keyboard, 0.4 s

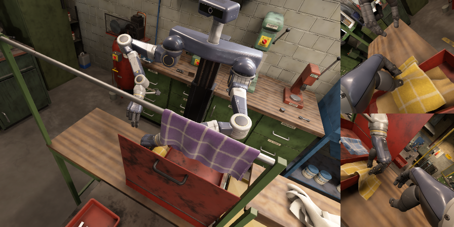R -81 737 716, -3 95 -31, -11 -31 -94, 36, tips 15 21 124, 24 72 126, 6 72 125, -10 41 66, -21 39 60. L 3 811 606, -3 100 2, 89 3 -45, 4, tips 15 -35 126, 25 -54 127, 6 -55 127, -10 -40 60, -21 -39 54. Base. Camera 873, 10 66 74, 99 -15 0

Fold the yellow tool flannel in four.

R> x1 L> r9 w1 x4 ring 0 -1 -3 little 0 -1 -1
